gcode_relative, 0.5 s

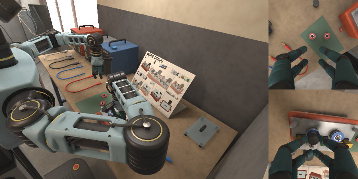R 380 -168 942, 13 5 -99, -12 99 3, 19, tips 19 -17 130, 19 18 131, -19 6 127, -19 -7 127. L 438 150 1002, 0 0 -100, -64 -77 0, 28, tips 19 22 131, 19 -22 131, -19 -21 131, -19 22 131. Base. Camera 92 -562 1456, 55 60 -58, 76 -65 6

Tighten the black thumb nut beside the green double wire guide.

T1 G91 G1 X0.2 Y0.4 Z-0.8 A0.0 B0.0 C0.0 S27.0
T1 M100 (thumb) -0.1 -14.8 3.6
T1 M100 (index) 3.0 22.4 7.5
T1 M100 (middle) 0.0 8.2 1.8
T1 M100 (ring) 0.0 -8.4 1.8
T2 G91 G1 X0.5 Y0.2 Z-0.2 A0.0 B0.0 C0.0 S28.1
